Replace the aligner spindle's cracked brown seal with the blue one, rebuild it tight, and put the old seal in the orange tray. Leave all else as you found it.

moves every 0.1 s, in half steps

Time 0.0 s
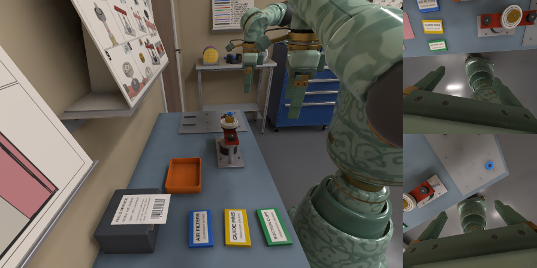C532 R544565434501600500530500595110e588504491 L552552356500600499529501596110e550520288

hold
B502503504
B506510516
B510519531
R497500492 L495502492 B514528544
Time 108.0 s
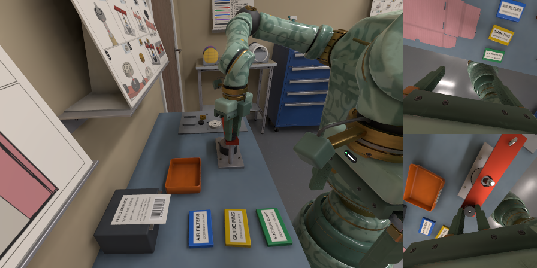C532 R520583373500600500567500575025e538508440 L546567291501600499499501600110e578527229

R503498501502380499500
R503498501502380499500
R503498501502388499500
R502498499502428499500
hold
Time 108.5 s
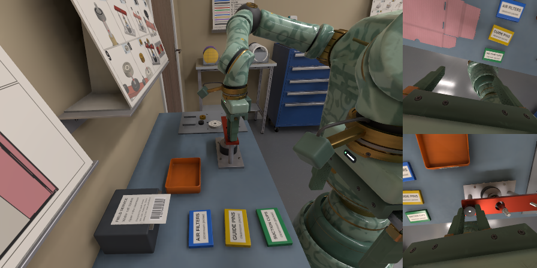C532 R520583373500600500485500599025e539506440 L546567291501600499499501600110e578527229

hold
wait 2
R503498501501500502515
R503498501501500502511
hold
R500500500
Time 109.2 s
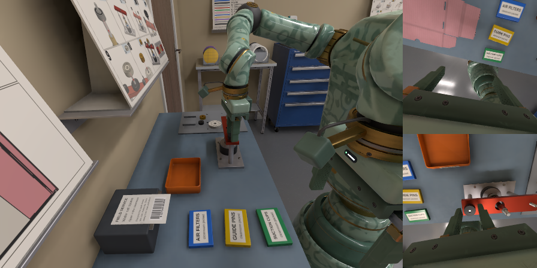C532 R520583373499600500485500599036e539506439 L546567291501600499499501600110e578527229

R500500500500508500500
R500500500500548500500
R500498500500594500500
R500498500498616501500
R500498500498620501500
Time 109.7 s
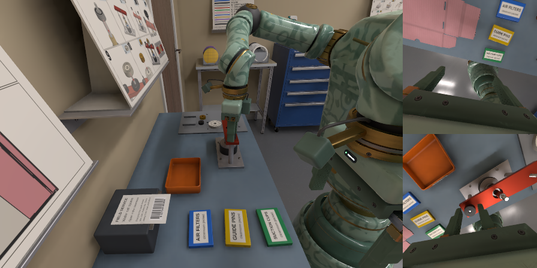C532 R520583373500600500542500591036e538507440 L546567291501600499499501600110e578527229

R503500501498620501500
R501500502498620501500
R500500500498620501500
R500498500498620501500
R502498499498620501500e498508501
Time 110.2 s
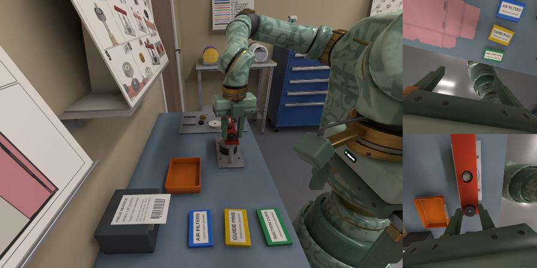C532 R520583373500600500600500503036e538511441 L546567291501600499499501600110e578527229

R503500501500622500500
R501500502500622500500
R500500500498620501500
R500500500498620501500
R502498499498620501500
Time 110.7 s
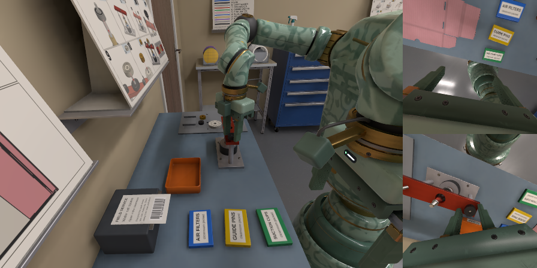C532 R520583373500600500545500411036e537514442 L546567291501600499499501600110e578527229

R502498499498620501500
R501500502500620500500
R501500502500620500500
R500500500500620500500
R502500499500620500500
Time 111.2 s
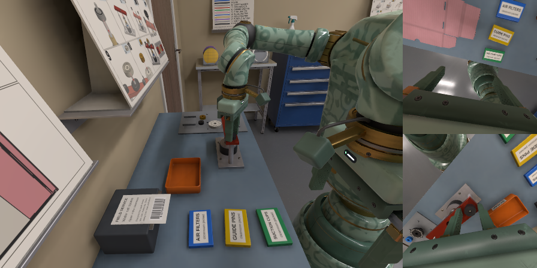C532 R520583373500600500440500420036e536519443 L546567291501600499499501600110e578527229

R502498499498620501500
R502500499498620501500
R500500500500620500500
R500500500500620500500
R502500499498610501479
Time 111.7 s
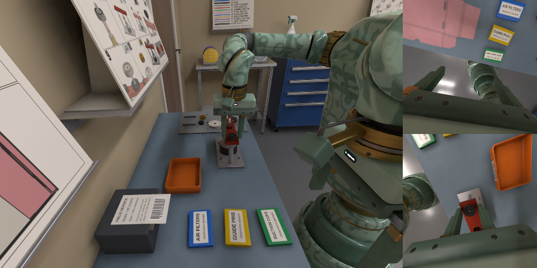C532 R520583373500600500402500519036e536526443 L546567291501600499499501600110e578527229

R503500501500570500500
R501498502500526500500
hold
R501498502500492500500
R501498502500450500500
